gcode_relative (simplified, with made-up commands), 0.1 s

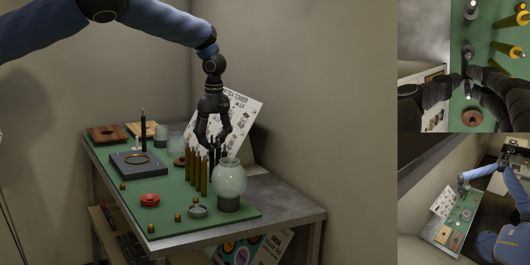R 882 -249 150, 0 0 -100, -99 -16 0, 5, tips 0 -14 176, 15 13 178, -15 14 178. Base. Camera 482 -1605 643, 24 92 -31, 97 -25 1

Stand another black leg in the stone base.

G91 G1 X0.0 Y0.0 Z0.0 A0.0 B0.0 C0.0 S0.0
